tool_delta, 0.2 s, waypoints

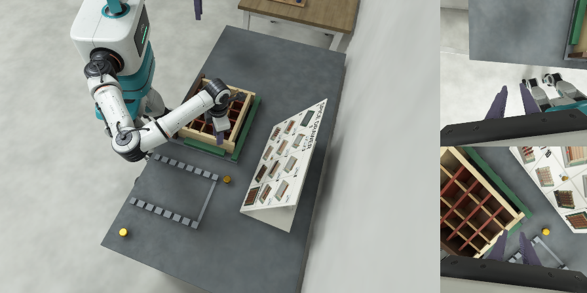R -6 894 564, 0 100 0, 29 0 -96, 33. L -100 825 1217, 0 100 0, -13 0 -99, 34. Base. Camera 1021, 0 86 51, 100 0 0

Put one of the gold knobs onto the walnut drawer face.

R499522501500500482500 B500500500
